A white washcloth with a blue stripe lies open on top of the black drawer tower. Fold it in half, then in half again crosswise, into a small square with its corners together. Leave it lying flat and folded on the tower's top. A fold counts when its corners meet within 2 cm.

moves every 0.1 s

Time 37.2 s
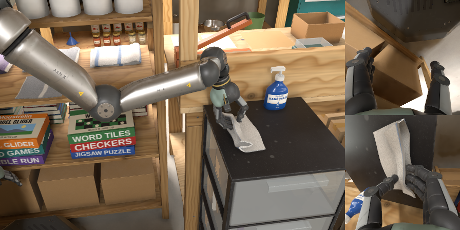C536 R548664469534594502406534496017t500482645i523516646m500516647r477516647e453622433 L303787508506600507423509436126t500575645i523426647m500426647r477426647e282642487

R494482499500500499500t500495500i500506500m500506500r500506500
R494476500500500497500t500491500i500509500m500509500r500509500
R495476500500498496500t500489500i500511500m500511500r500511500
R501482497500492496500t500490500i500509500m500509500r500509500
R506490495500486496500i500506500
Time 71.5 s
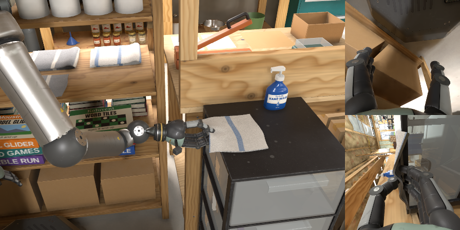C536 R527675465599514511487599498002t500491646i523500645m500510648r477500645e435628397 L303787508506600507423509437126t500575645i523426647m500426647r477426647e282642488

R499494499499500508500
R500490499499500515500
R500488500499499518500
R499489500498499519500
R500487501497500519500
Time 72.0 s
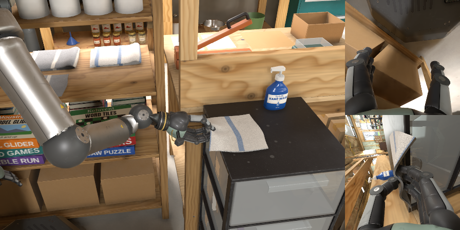C536 R527672465593534511466594497002t500491646i523500645m500510648r477500645e441619387 L303787508506600507423509437126t500575645i523426647m500426647r477426647e282642488

R500486502498500519500
R501486502498499518500e492496487
R501485501498499518500e472523503
R502484500498499519500e459547528
R504484499497499519500e462554556
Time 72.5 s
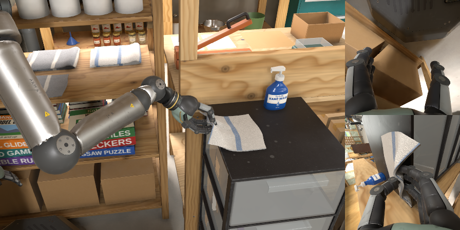C536 R528665466576564509436577493002t500492646i523501645m500511648r477500645e433624388 L303787508506600507423509436126t500575645i523426647m500426647r477426647e282642488

R508484500497499518500e477546581
R512484501498499519500
R517485503498499519500
R522486505497499518500
R525488505497499516500
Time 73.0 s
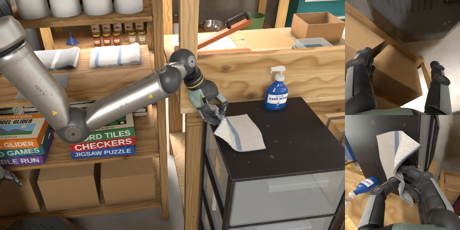C536 R534658466550586507414550489001t500492646i523501645m500511649r477500645e433636432 L303787508506600507423509437126t500575645i523426647m500426647r477426647e282642488

R524490504498500513500
R515494501499500507500
hold
hold
R498497500
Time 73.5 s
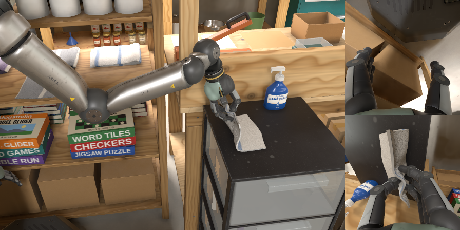C536 R543655467536593505408536487001t500492646i523501645m500511649r477500645e444629440 L303787508506600507423509436126t500575645i523426647m500426647r477426647e282642488

hold
hold
hold
hold
hold
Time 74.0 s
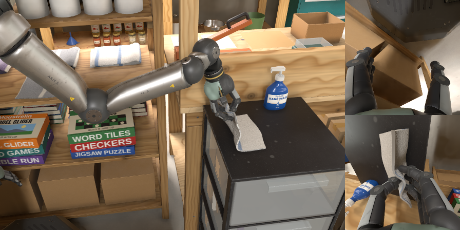C536 R543655467536593505408536487001t500492646i523501645m500511649r477500645e444629440 L303787508506600507423509436126t500575645i523426647m500426647r477426647e282642488

R499498500
hold
hold
R499499500
hold
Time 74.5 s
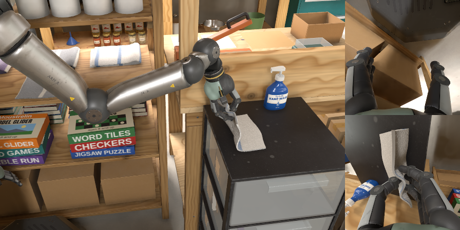C536 R543655467536593505408536487001t500492646i523501645m500511649r477500645e444629440 L303787508506600507423509437126t500575645i523426647m500426647r477426647e282642488

hold
hold
hold
hold
hold
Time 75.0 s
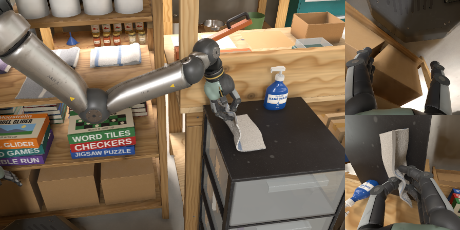C536 R543655467536593505408536487001t500492646i523501645m500511649r477500645e444629440 L303787508506600507423509437126t500575645i523426647m500426647r477426647e282642488

hold
hold
hold
hold
hold
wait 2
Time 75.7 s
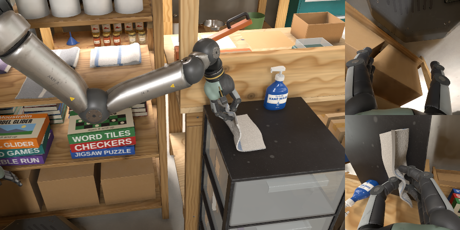C536 R543655467536593505408536487001t500492646i523501645m500511649r477500645e444629440 L303787508506600507423509437126t500575645i523426647m500426647r477426647e282642488

R503500500499502507500
R508503501498504513500
R512505502498505513500
R513509502499505510500
R512510502499505506500
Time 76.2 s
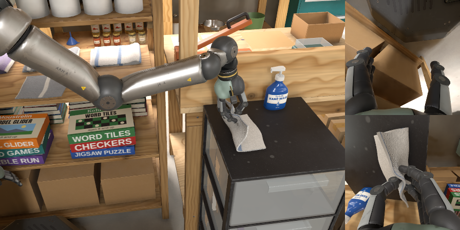C536 R548659468519598501402519493001t500492646i523501645m500511649r477500645e455619443 L303787508506600507423509436126t500575645i523426647m500426647r477426647e282642488

R510511503500504502500
R507511503
R505510502500501499500
R502506501
hold
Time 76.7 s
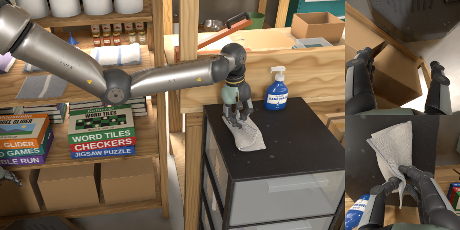C536 R552665469517599500402517497001t500493645i523501645m500512649r477500645e459615441 L303787508506600507423509436126t500575645i523426647m500426647r477426647e282642488

hold
hold
R498499500
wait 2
R498498500
hold
R498499500
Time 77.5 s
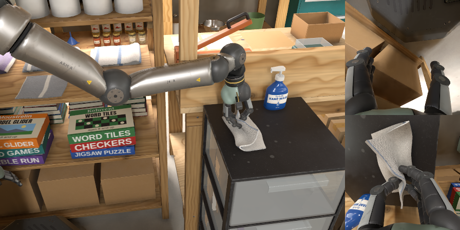C536 R552665470517598500402517497001t500493646i523501645m500512649r477500645e459615441 L303787508506600507423509436126t500575645i523426647m500426647r477426647e282642488

hold
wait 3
R499498500t500510495i500499500m500488496r500499500
R500498500t500501497i500507501m500496497r500507501
R501498500t500486499i500520502m500510498r500519501
R501497500t500477500i500521501m500517498r500524501
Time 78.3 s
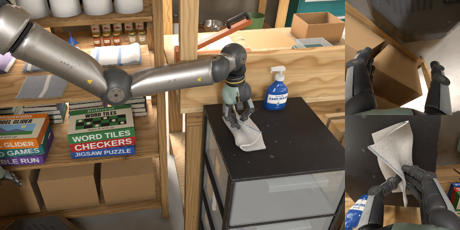C536 R552665470517598500402517497009t500488644i523511646m500515647r477510646e460614441 L303787508506600507423509436126t500575645i523426647m500426647r477426647e282642488

Rt500476501i500523501m500519499
R500498500t500484500i500515500m500513499r500516500
R501498500501500499500m500506500r500509500
R501498500t500497500
R501498500t500499500
